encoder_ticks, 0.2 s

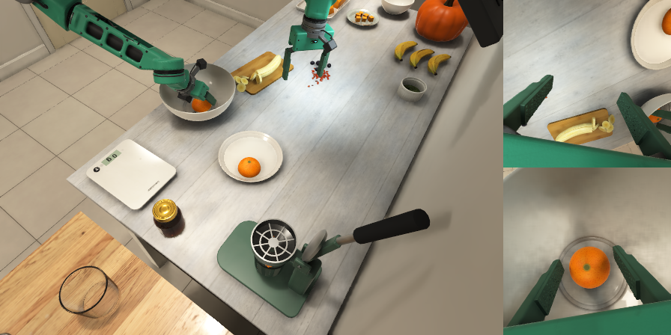R joints -6 -43 11 97 58 -76 104, 166 -87 837, 2 54 -84, 100 -3 0, 78. L joints -23 20 -2 77 147 115 -67, 478 9 973, -1 -10 -100, -79 -61 7, 104. Torso joints 526. Base. Camera 627 -767 1564, -21 54 -82, 92 39 2
1976,1556,2178,3150,2706,1179,3229,78,1787,2278,2031,2922,3722,3357,1287,104,526,0,0,2048

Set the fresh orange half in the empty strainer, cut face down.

2015,1508,2215,3224,2725,1098,3280,78,1787,2278,2031,2922,3722,3357,1287,104,526,0,0,2048
